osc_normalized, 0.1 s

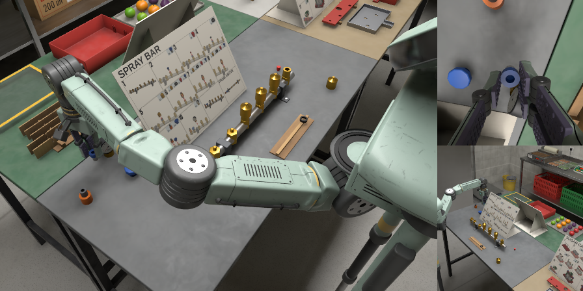R 832 214 92, 0 0 -100, 98 22 0, 22. Base. Camera 191 548 830, 38 -55 -75, -82 -58 0

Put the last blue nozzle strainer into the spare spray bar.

[-0.047, -0.037, 0.098, 0.000, 0.000, 0.000, 0.71, 0.000, 0.000, 0.000]
